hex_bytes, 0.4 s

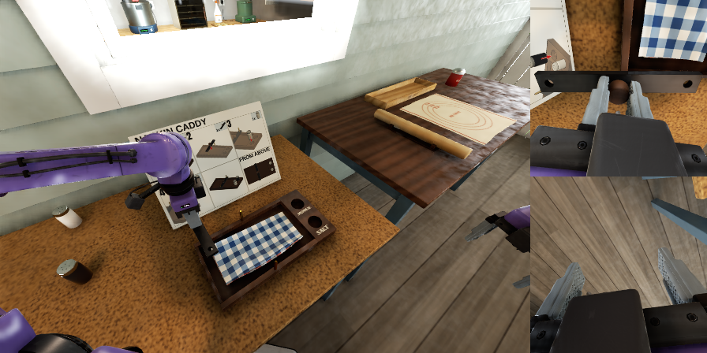R 503 432 189, 0 100 0, -26 0 97, 94. L -184 442 296, 0 100 0, 43 0 -90, 25. Base. Camera 574, 0 70 71, 100 0 0

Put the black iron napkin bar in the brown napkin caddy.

800800800800800800014BC9A2B7A08007F584ED78800800800
